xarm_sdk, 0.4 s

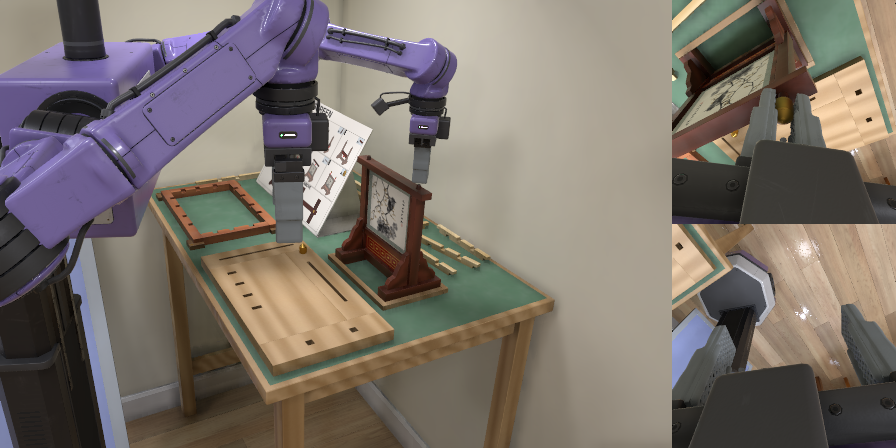R 349 -383 367, 0 0 -100, 0 -100 0, 94. L 629 39 250, 0 0 -100, -33 -94 0, 16. Base. Camera 318 -1022 653, 13 90 -43, 99 -13 3
right.set_servo_cartesian([348.9, -382.8, 367.0, -180.0, 0.0, 0.1])
right.set_gripper_position(850)
left.set_servo_cartesian([628.8, 38.7, 249.8, -180.0, 0.0, -19.5])
left.set_gripper_position(146)
base.move(0.0, 0.0, 0.0)

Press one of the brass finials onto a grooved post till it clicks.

left.set_servo_cartesian([627.1, 38.7, 239.6, -180.0, 0.0, -19.5])
left.set_gripper_position(0)
